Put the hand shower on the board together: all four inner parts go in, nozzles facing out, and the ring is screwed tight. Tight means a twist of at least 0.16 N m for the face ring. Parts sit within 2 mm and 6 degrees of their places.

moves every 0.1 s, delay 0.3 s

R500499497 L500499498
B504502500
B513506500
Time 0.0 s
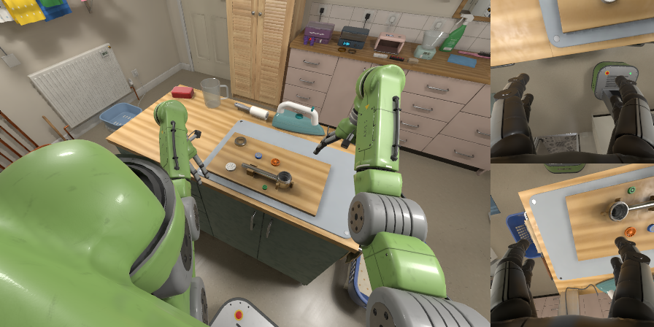C550 R575620361500600500420500560126t518426647i518574647m482574647r482426647e561585290 L444650372500600500580500440126t518574647i518426647m482426647r482574647e460603298

B525511500
B535516500
L502502505 B541519500
B542519499
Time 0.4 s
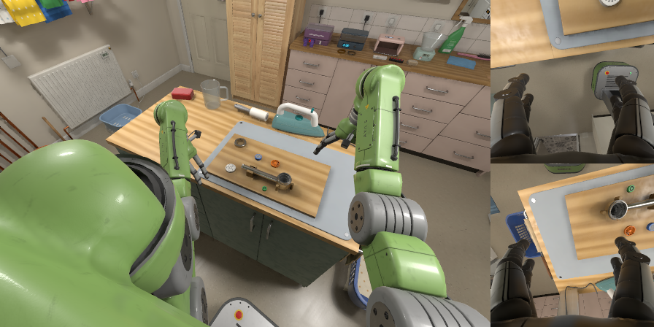C550 R575620362500600500420500560126t518426647i518574647m482574647r482426647e561586292 L444649373500600500580500440126t518574647i518426647m482426647r482574647e460603300

B538517499
B528513500
B515507500
hold
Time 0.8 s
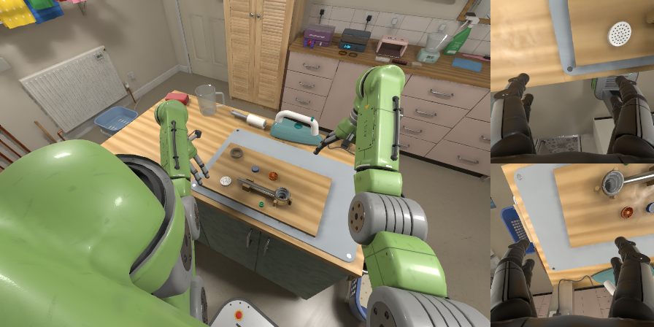C550 R575621361500600499420500560126t518426647i518574647m482574647r482426647e560585286 L444651372500600499580500440126t518574647i518426647m482426647r482574647e459603295

hold
hold
hold
hold
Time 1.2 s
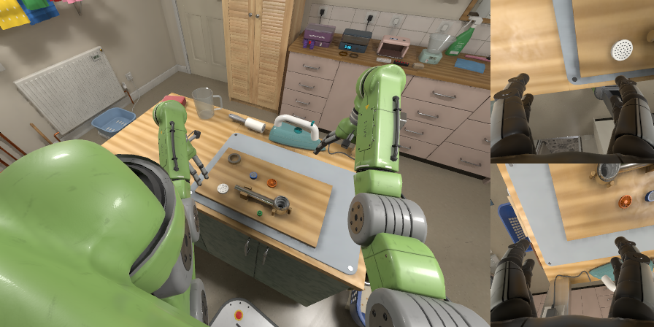C550 R574621360500600500420500560126t518426647i518574647m482574647r482426647e560586289 L444650371500600500580500440126t518574647i518426647m482426647r482574647e459602296

hold
hold
hold
hold
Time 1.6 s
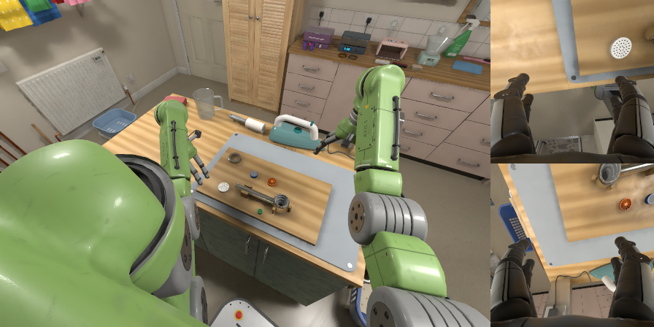C550 R575621361500600500420500560126t518426647i518574647m482574647r482426647e561585290 L444650373500600500580500440126t518574647i518426647m482426647r482574647e460603299

hold
hold
Re500498501 Le500508504
Re500497500 Le499516506
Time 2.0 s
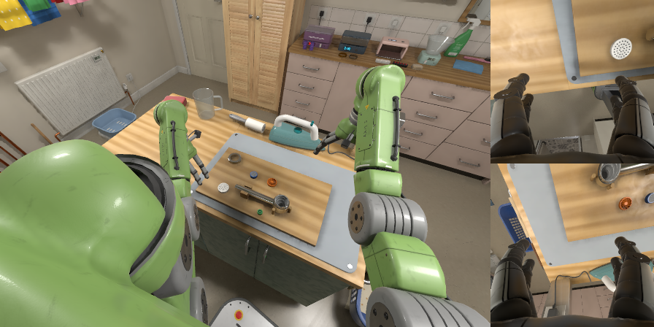C550 R575620361500600500420500560126t518426647i518574647m482574647r482426647e561586290 L444650372500600500580500440126t518574647i518426647m482426647r482574647e460603298

Re500497500 Le499519506
hold
hold
hold
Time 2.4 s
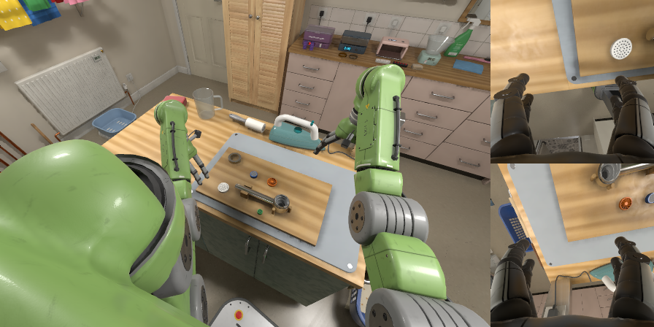C550 R575620361500600500420500560126t518426647i518574647m482574647r482426647e561585290 L444650372500600500580500440126t518574647i518426647m482426647r482574647e459606299

R504499491 L507500495t500498500i500502500m500502500r500498500
R508499485 L513501492t500492500i500508500m500508500r500492500
R512500477 L520502487500501500500t500488500i500512500m500512500r500488500
R516499468 L527502482t500489500i500511500m500511500r500489500
